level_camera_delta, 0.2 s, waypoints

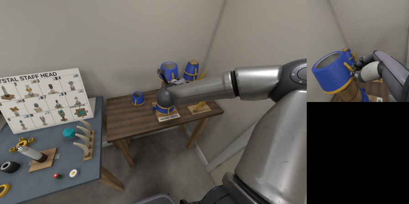R 102 331 471, -20 39 90, 97 -2 22, 1, tips 12 30 104, 20 44 106, 5 45 105, -9 36 47. Base. Head -15 46. Camera 628, 0 72 69, 100 0 0

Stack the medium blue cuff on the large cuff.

R500501500500500500499t507539474i493476486m498483489r500500500
